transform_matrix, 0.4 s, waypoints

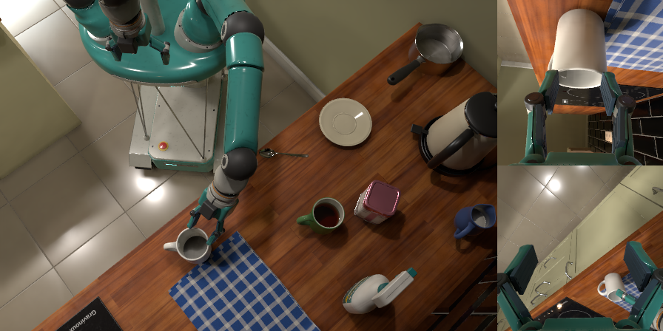R 365 74 290, 0 0 -100, 0 100 0, 96. L 711 233 116, 48 -35 -81, 58 81 0, 49. Camera 888 349 1139, -32 -2 -95, -8 100 1
right matrix: -1.000 -0.001 -0.001 0.365 -0.001 1.000 0.000 0.074 0.001 0.000 -1.000 0.290; gripper: 0.096
left matrix: -0.657 0.584 0.476 0.711 0.471 0.811 -0.346 0.233 -0.589 -0.003 -0.808 0.116; gripper: 0.049

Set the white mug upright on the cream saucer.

right matrix: -1.000 -0.001 0.000 0.364 -0.001 1.000 0.000 0.074 0.000 0.000 -1.000 0.290
left matrix: -0.639 0.615 0.462 0.724 0.496 0.789 -0.362 0.225 -0.587 -0.002 -0.809 0.113; gripper: 0.096
